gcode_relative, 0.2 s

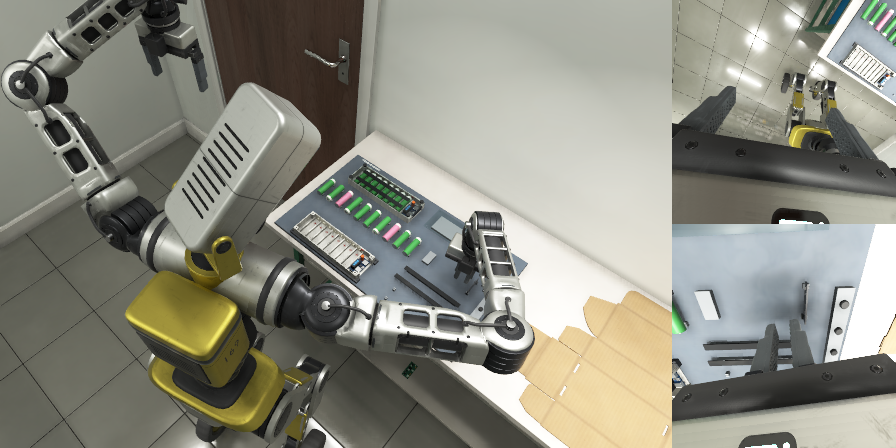R 400 -420 63, 0 0 -100, -9 -100 0, 16. L 343 282 448, 0 0 -100, 0 -100 0, 110. Base. Camera -281 -384 1076, 54 25 -80, 44 -90 2

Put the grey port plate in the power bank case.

T1 G91 G1 X4.6 Y-24.3 Z-8.5 A0.4 B0.3 C-7.6 S15.7
